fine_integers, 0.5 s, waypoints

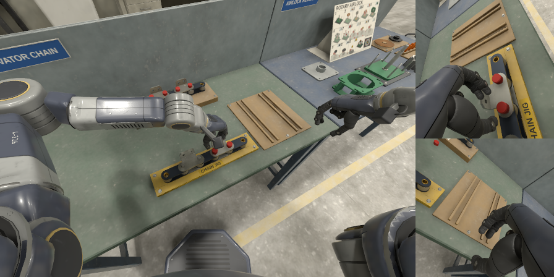R 432 -370 1043, 0 0 -100, 90 43 0, 37, tips 15 21 124, 23 72 125, 6 73 125, -10 40 66, -22 39 59. L 432 -22 956, -2 4 -100, -68 73 5, 36, tips 14 -22 124, 24 -73 125, 6 -73 125, -10 -41 66, -22 -39 59. Base. Head 0 54. Camera 106 -2 1436, 58 0 -81, 0 -100 0
43242,-37042,104252,16733,26583,3,3663,1494,2081,12397,2330,7230,12501,617,7259,12511,-997,4012,6575,-2154,3945,5934,43184,-2249,95645,11457,-29215,-771,3620,1446,-2171,12431,2399,-7281,12520,649,-7300,12528,-988,-4052,6560,-2156,-3888,5943,0,0,0,-3,9484

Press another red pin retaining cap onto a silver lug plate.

43277,-37029,104245,16734,26582,-11,3605,1480,2088,12396,2374,7303,12499,615,7265,12508,-1006,4011,6566,-2103,3951,5945,61386,5158,96170,8413,-30232,-154,3569,1459,-2245,12433,2397,-7288,12518,649,-7325,12529,-991,-4056,6553,-2108,-3894,5920,3,4,1,4,9480
